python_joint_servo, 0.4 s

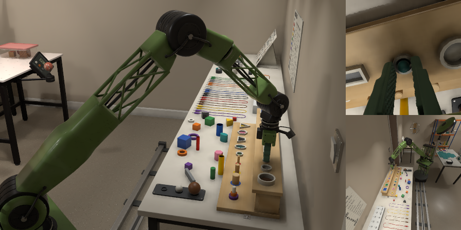R joints 15 44 89 0 47 37, 912 -232 115, 0 0 -100, -79 -62 0, 22. Torso joints 550. Base. Camera -154 -983 826, 58 72 -38, 78 -63 0
arm.servo_j([0.267, 0.769, 1.545, 0.002, 0.829, 0.640])
arm.gripper.move(0.022)
torso.move(0.550)
base.move(0.000, 0.000, 0.000)

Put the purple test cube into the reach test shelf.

arm.servo_j([0.230, 0.713, 1.613, 0.002, 0.815, 0.720])
arm.gripper.move(0.034)
